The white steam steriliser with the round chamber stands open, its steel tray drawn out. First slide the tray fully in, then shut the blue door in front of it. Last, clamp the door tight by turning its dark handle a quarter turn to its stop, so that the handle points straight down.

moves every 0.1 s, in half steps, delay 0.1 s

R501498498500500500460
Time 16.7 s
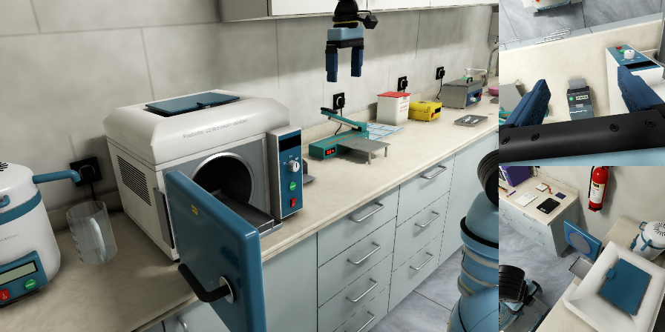C523 R561536490500600500421500439094e665478452

R496504489504500502460
R490512474507500505460
R482524453511500509500
R472536435516500514460
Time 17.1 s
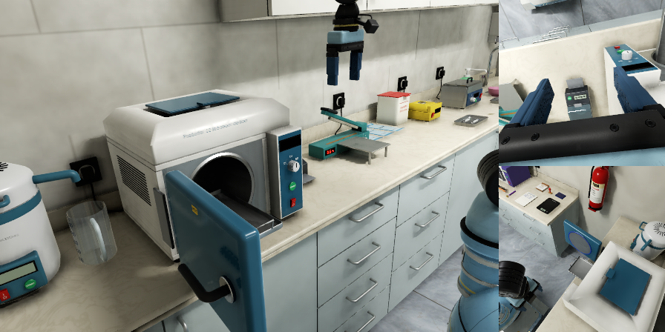C523 R559539486498600503421500439080e666478451

R464544423520500515460
R460550421521500516460
R459554420521500518460
R459554420521500518460
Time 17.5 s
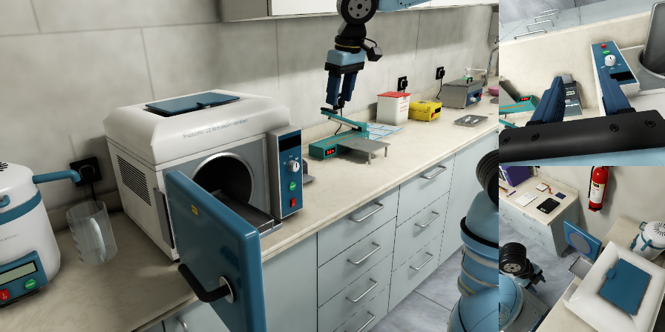C523 R551550470487597518421501439044e669479449

R458554418522500519461
R458556418522500519500
R459556420521498516500
R457558424521498516500
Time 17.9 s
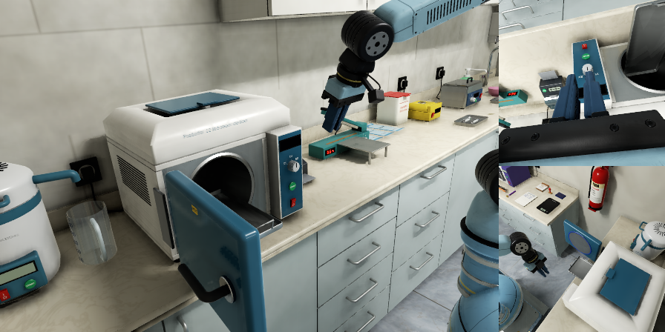C523 R542562453474591534421500439008e664478449

R454560425521500518500
R454562425521500518500
R452562426521500518500
R448562429521500518500
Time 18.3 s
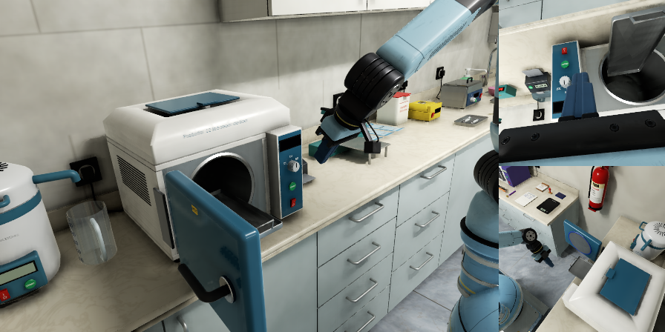C523 R532576437464580548421500439000e647479450

R447562433521500518500
R445562436521500516500
R444562443523500517500
R442566448522500519500
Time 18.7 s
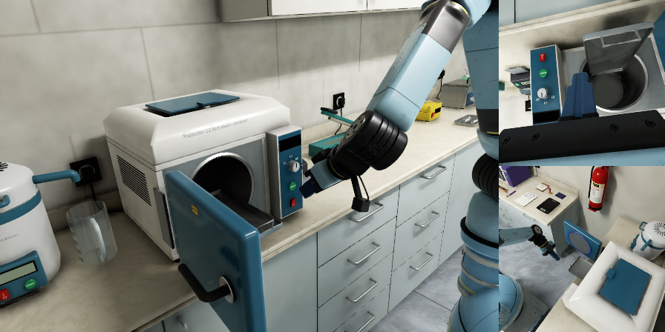C523 R520590422455567559421500439000e620486447

R444564453521498518500
R447562461518498514500
R459552473515500511500
R471538483511500509500
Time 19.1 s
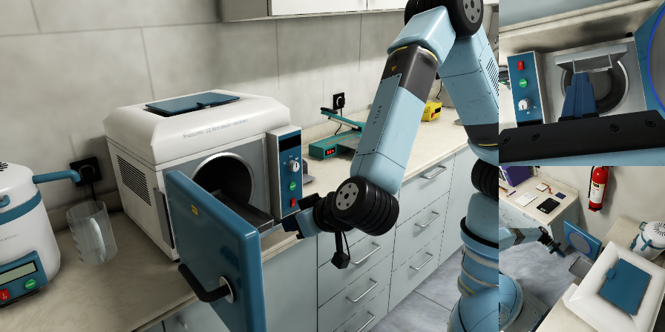C523 R509605413448552568421500439000e596499437

R483520490507500505500
R493506497
R500498500502498501500
hold
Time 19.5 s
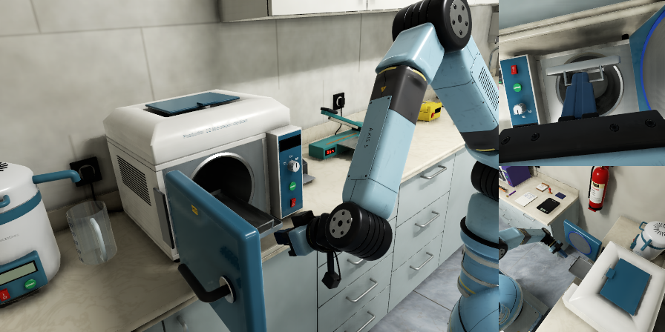C523 R505609412446547570421500439000e589505432

R502498501500500500500
R493496510
R483496523
R472496538
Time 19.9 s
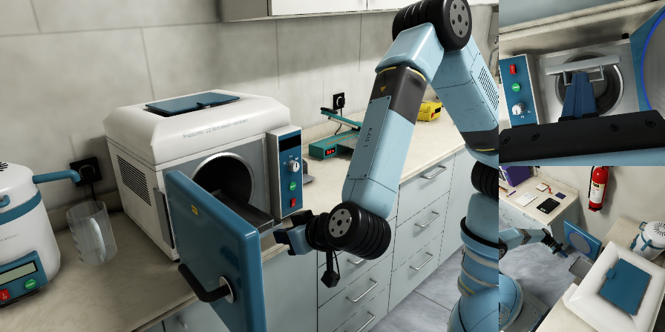C523 R504609413446547570421500439000e589505432

R464496547
R461496553
R463494549
R457494553
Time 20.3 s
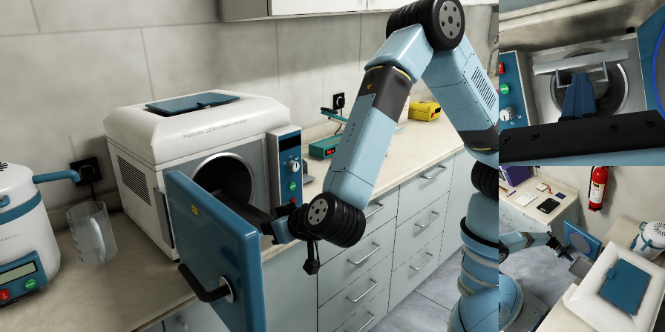C523 R497609423446547570421500439000e587505437

R448496564
R443498575
R442500577
R445498576
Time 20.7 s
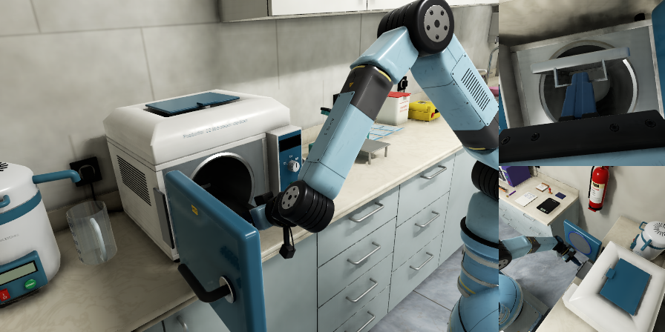C523 R485609437446547570421500439000e585506443

R447496571
R454496560
R462498551
R471498540
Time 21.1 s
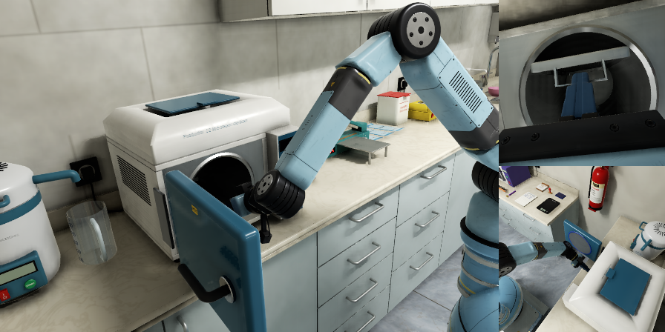C523 R474609452446547570421500439000e581509449

R478500530
R487500520
R492498514
R493498510
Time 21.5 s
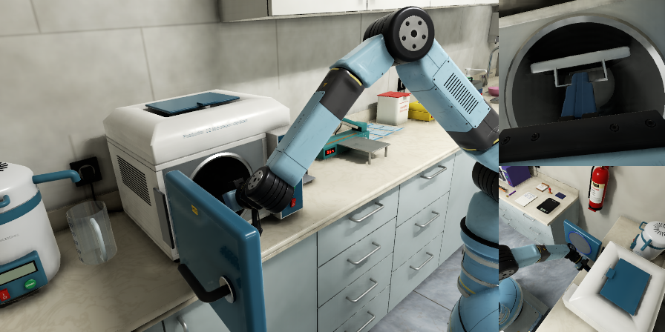C523 R470609457446547570421500439000e580510451

R494498508
R497498507
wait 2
R507492490
R519488471
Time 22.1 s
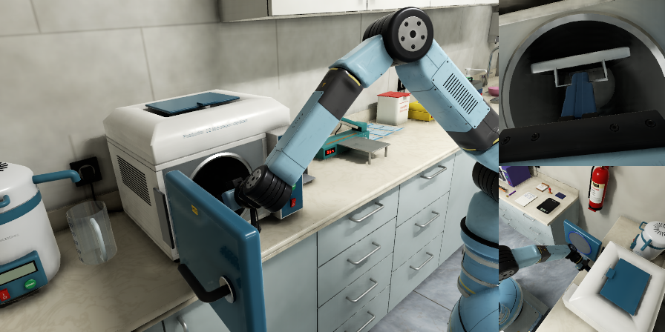C523 R469609458446547570421500439000e579510452

R537484442
R548482425
R554478412
R554476408
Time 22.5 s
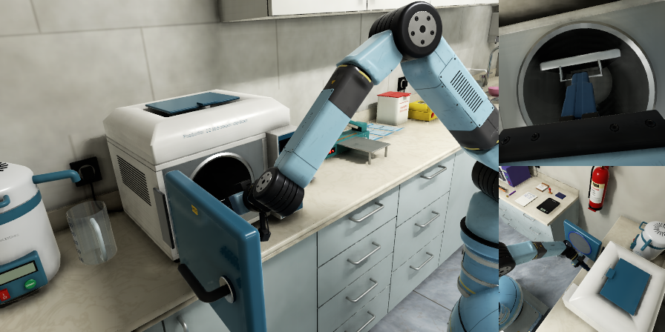C523 R476606448446547570421500439000e583507447

R552476407
R550472406
R547474405
R544476406e510498467
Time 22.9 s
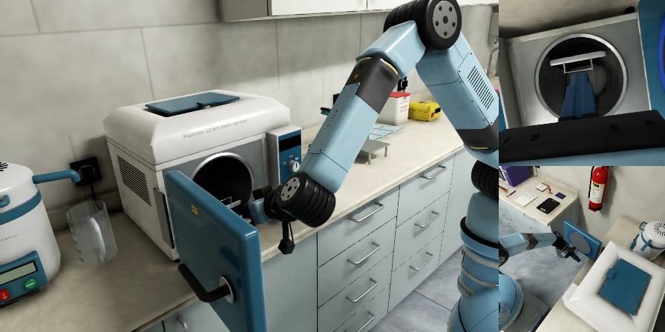C523 R487602428446547570421500439000e588504439

R540476404e506502466
R539474401e506504461
R541474398
R540474400
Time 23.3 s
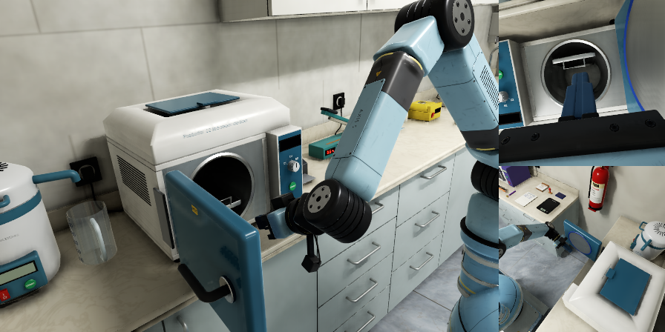C523 R497597407446547570421500439000e590504431

R536474398
R532474398
R525474399
R517474396
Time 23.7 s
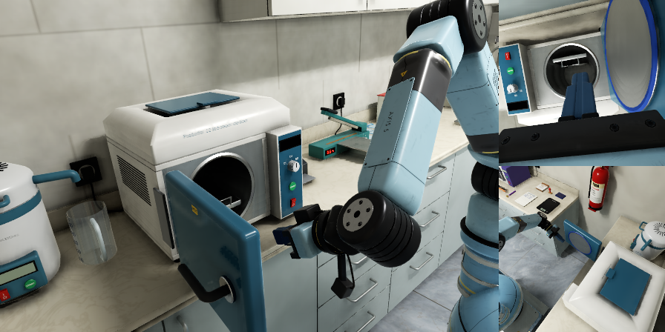C523 R505592385446547570421500439000e591506421

R508478394
R495480393e478546440
R475482399
R455484408
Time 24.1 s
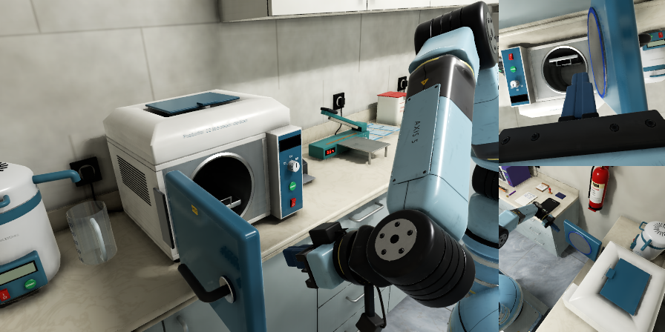C523 R506587362446547570421500439000e588514408

R435488423
R418492442
R414494473
R420496502
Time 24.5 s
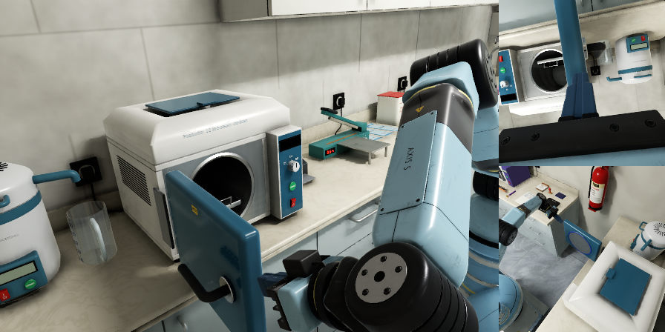C523 R493585345447547570420500439000e582529395

R434494534e473520516
R449496556
R467494555
R483494538
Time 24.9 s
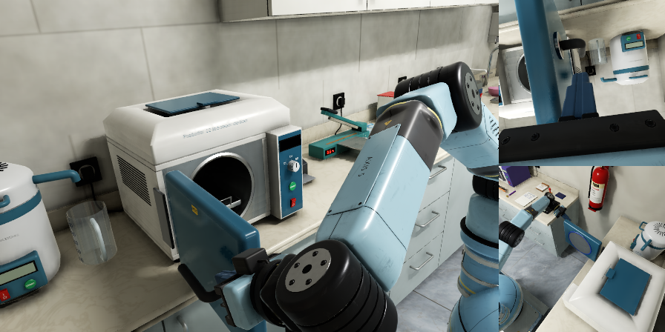C523 R479585351447547570420500439000e576534396

R493496521
hold
hold
hold
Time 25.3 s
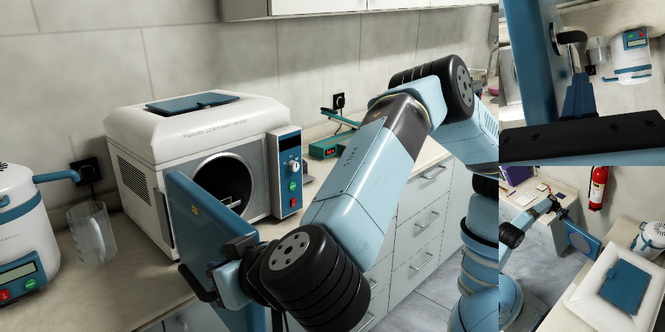C523 R477585356446547570421500439000e575532399

hold
hold
R502494501
R502492501
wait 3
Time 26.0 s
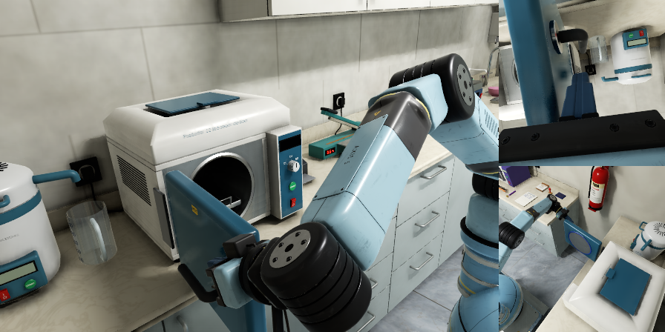C523 R477584356446547570421500439000e576532400

R516496507503498497500
R535496515510498493500
R550494526516496488500
R561500536521494481500
R571496551523492482500e527448538
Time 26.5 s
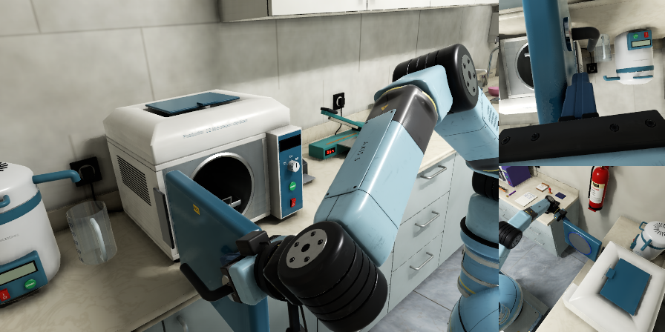C523 R483584359447545572422509438000e578527402

R577498563523494482500
R576498575524494480500
R571498577522494479500
R561496584522494479500
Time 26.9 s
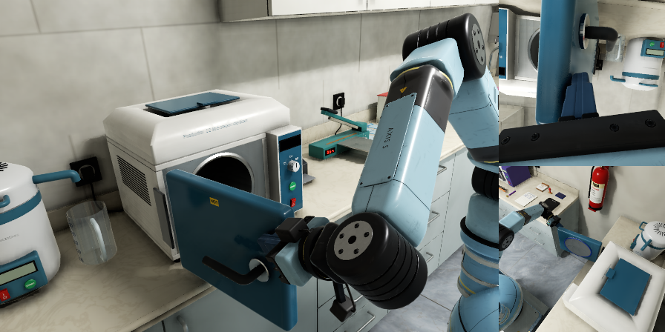C523 R499584372448538577429530437000e586515411

R556494586524494480500
R553496589523494482500
R547498591523494482500
R537498595524494480500e528468545
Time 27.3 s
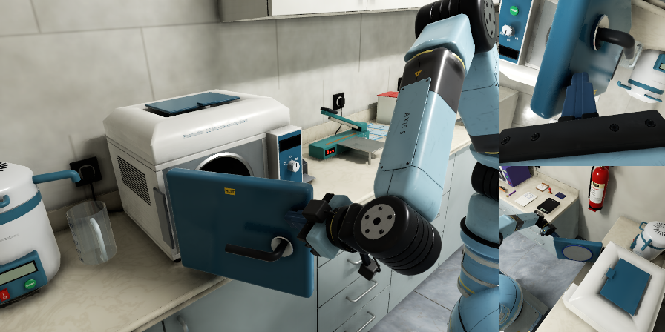C523 R511584391449532580438551440000e594504420

R529498598524494480500
R523498602523494482500
R517498604523494482500
R506496605524494480500
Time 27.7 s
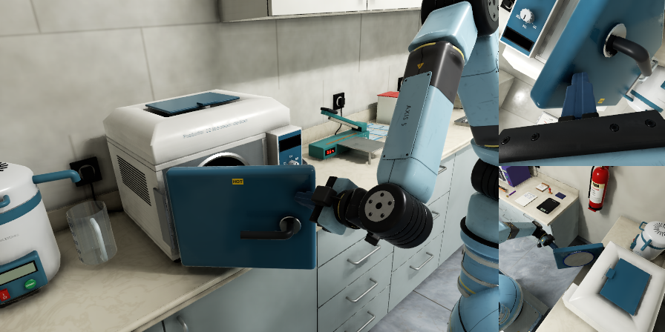C523 R518585413448524582449569448000e601497430

R499494607524494480500
R489496604523494482500
R482496599523494482500
R476496590523494482500
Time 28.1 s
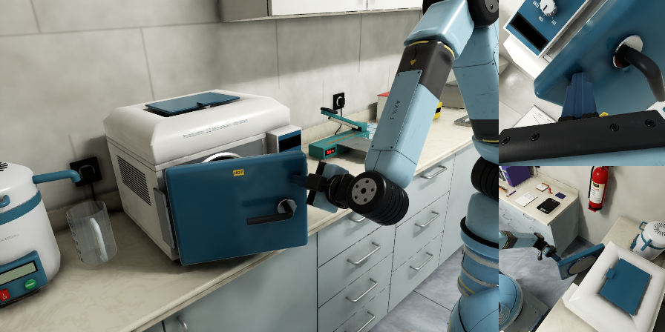C523 R518584436447517583463584460000e605493438

R474496583523494482500
R473498571523492482500
R473498562523492482500
R473496551523492482500
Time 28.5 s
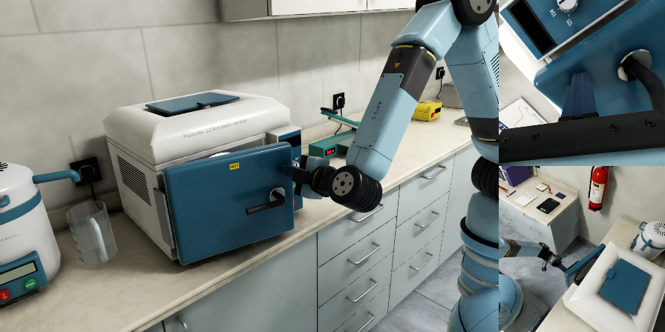C523 R512585454445509583477594474000e604493443

R474496543523492482500
R478496534524492480500
R483496529523494482500
R487496520517496486500
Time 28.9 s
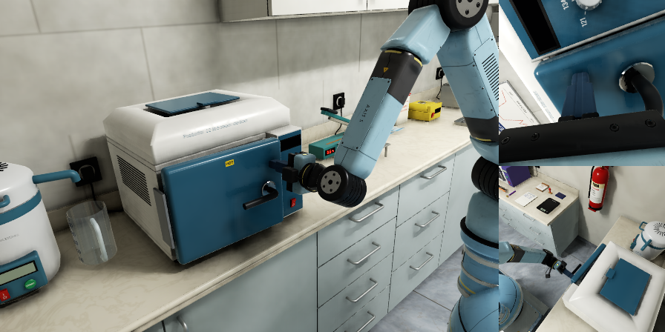C523 R506584464441503581492599490000e602494446

R489496515511496490500
hold
R499496502503498499500
hold
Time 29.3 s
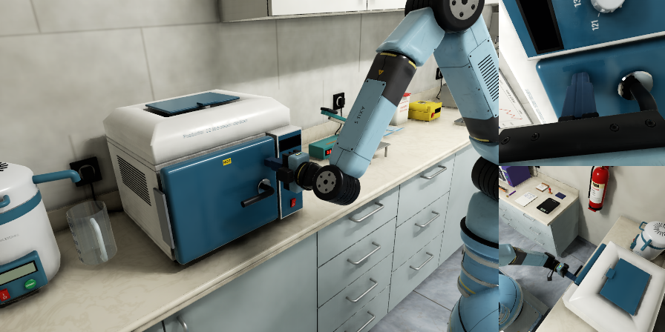C523 R504584468439500579500600499000e601495447

hold
R507498484500500500540
R515498465500500500540
R521500442500500500540
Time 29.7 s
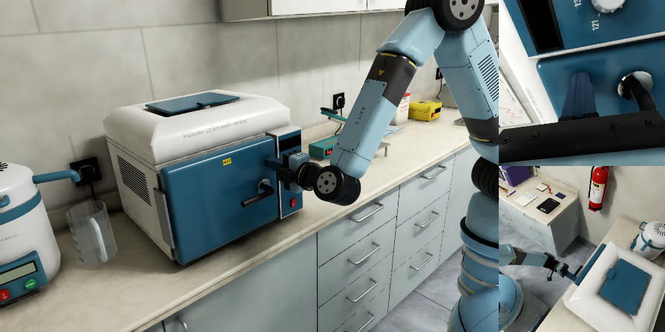C523 R504584467439500579500600500000e601495447

R521506428500500500540
R511520422500500500539
R496534424
R481550435
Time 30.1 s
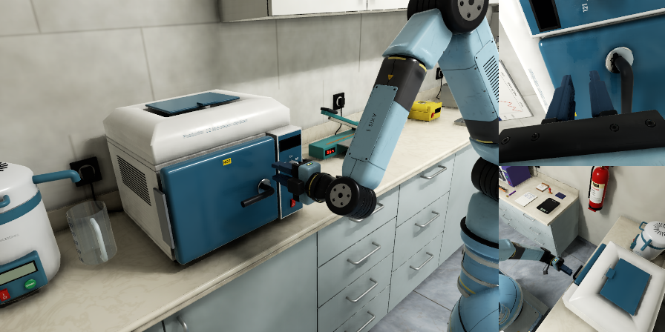C523 R508587452438500579500600500028e599497441

R465558450
R454550475
R452534500
R454518525
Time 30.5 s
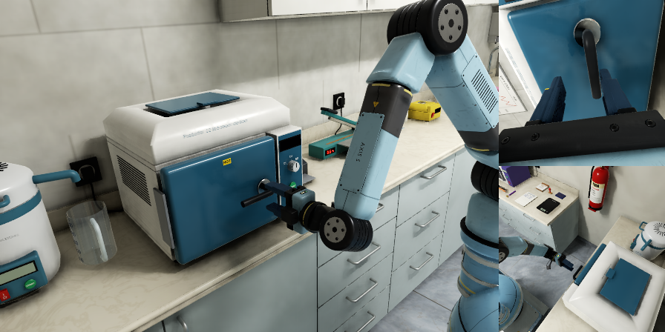C523 R501599442439500579500600500049e586507435

R456508540500500500482
R465500539
R475498526
R487496514
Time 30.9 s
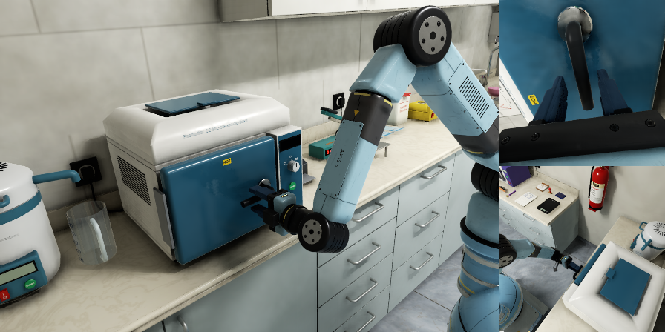C523 R492602448439500579500600500039e581510437

hold
hold
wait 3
R502496501500500500469
hold
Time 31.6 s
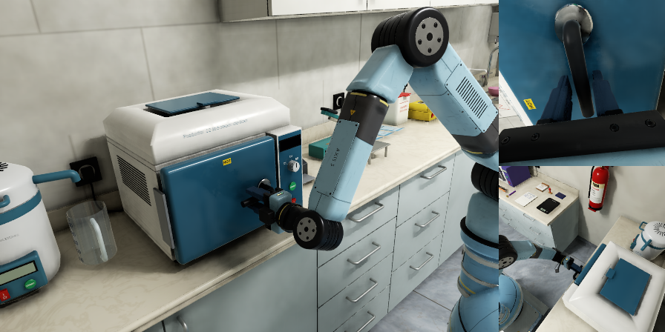C523 R490602450439500579500600500031e580511438

hold
hold
hold
hold
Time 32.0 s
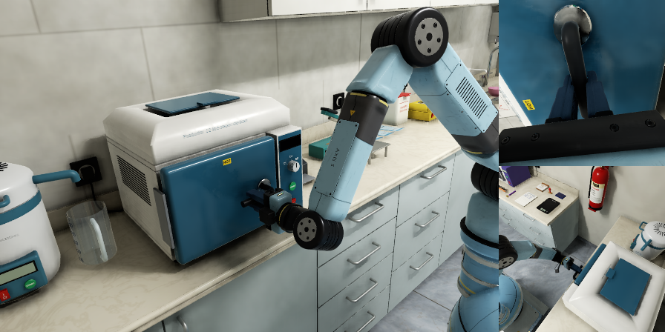C523 R490602450439500579500600500018e580511438

R500498500505500493500
R499506502514500484500
R501516503525500469500
R502524505535500456500
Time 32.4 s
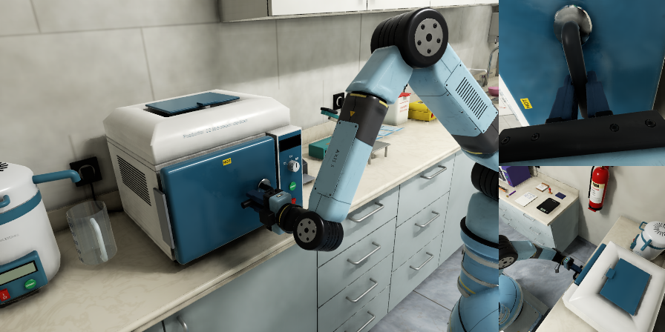C523 R490603450439500579505600504017e580511438

R507528510541500448500
R510530513544500445500
R515528515544500445500
R518526519544500445500
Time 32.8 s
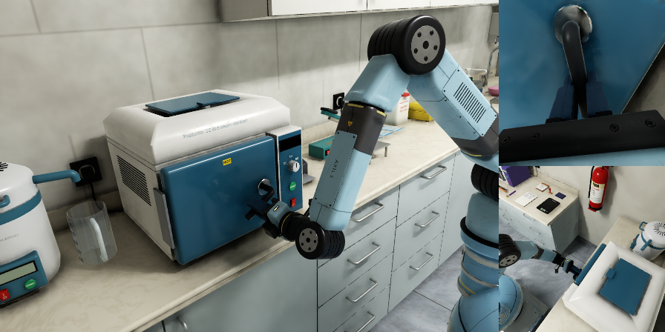C523 R492610452439500579538588529017e577514435

R519522521544500445500
R523518523544500445500
R524512526543500447500
R525508527541500446500
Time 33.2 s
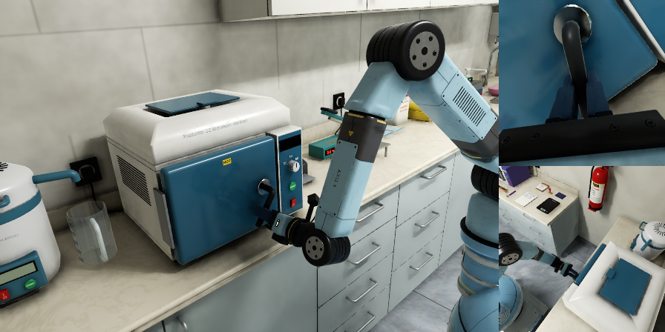C523 R496616455439500579567553552017e576516432

R524504526539500452500
R523498523534500458500
R517496521526500466500
R514494517519500476500
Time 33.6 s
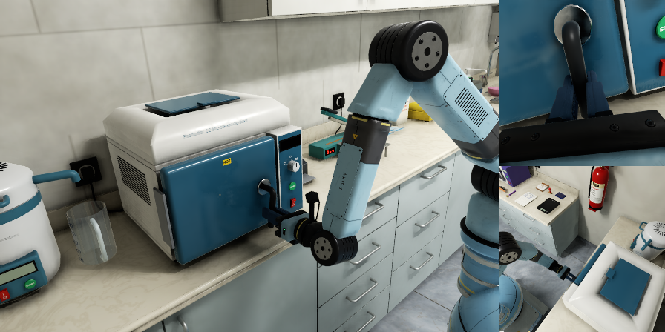C523 R501618459439500579579511561017e577515431

R508492512514500484500
hold
R505492509
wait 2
R505492509505502493540
R506494507505502493540
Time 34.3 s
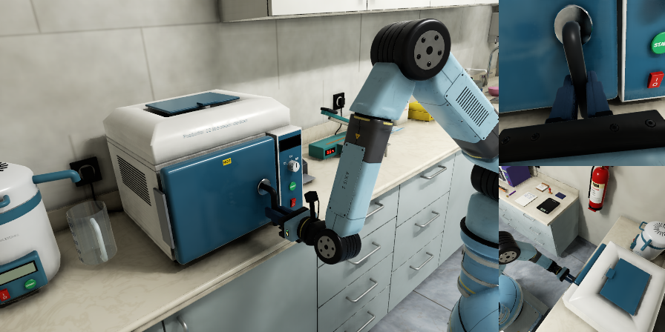C523 R503618460438500579579499562018e578515430

R507494503505502493540
R509494500505502493540
R509496489504500495540
R515496480503500499540
